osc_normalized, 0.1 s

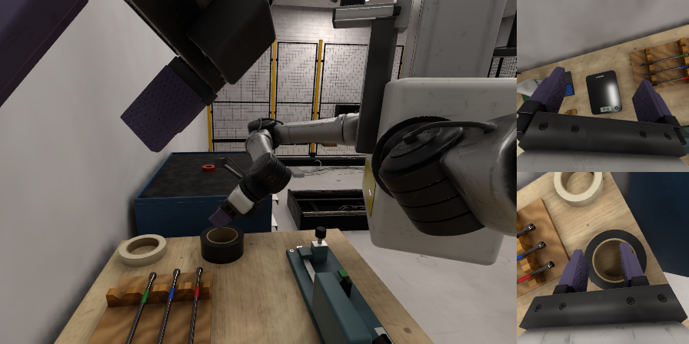R 422 29 1009, 70 8 -71, 12 -99 0, 45. L 286 463 1309, 61 34 -72, 10 -93 -36, 94. Base. Camera 155 578 1315, 28 -91 -30, -95 -30 1

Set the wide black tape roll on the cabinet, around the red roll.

[-0.036, 0.063, -0.002, 0.000, 0.000, 0.000, 0.03, 0.000, 0.000, 0.000, 0.000, 0.000, 0.000, -1.00, 0.000, 0.000, 0.000]
